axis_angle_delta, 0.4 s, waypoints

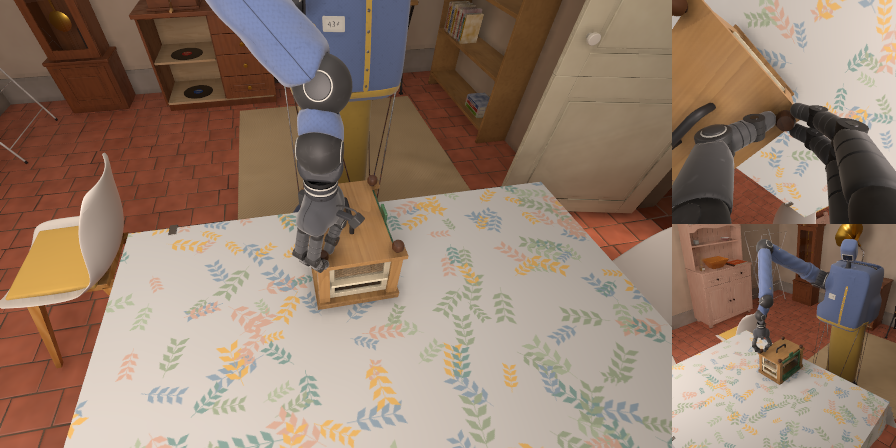R 828 -178 199, 0 -1 -100, 73 -69 0, 17, tips 0 -22 176, 15 17 177, -15 18 177. Base. Camera 1288 -224 785, -67 11 -73, 16 99 0

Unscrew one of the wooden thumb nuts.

position: 0.1 0.0 0.1; rotation: 0.04 0.19 0.98 0.4; gripper: 3.0; thumb: 0.0 -0.6 0.0; index: 0.0 0.8 0.0; middle: 0.0 0.7 0.1
base: 0.0 0.0 0.0
